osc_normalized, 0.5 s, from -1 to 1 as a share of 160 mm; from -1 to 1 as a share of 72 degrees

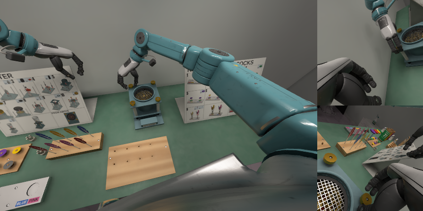R 598 -21 159, 0 1 -100, -3 100 1, 32, tips 15 24 124, 21 70 126, 4 70 125. L 634 189 253, 0 0 -100, -59 80 0, 19, tips 15 -30 125, 21 -64 126, 4 -64 125. Base. Head -19 53. Camera 154 -24 535, 57 -20 -80, -33 -95 0

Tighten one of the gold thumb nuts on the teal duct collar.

[-0.004, -0.001, -0.014, -0.003, 0.001, 0.029, 0.35, 0.000, 0.000, 0.000, 0.000, 0.000, 0.000, 0.000, 0.000, 0.000, 0.000, 0.000, 0.000, 0.000, 0.000, 0.000, 0.59, 0.000, 0.000, 0.000, 0.000, 0.000, 0.000, 0.000, 0.000, 0.000, 0.000, 0.000, 0.000, 0.000, 0.000]
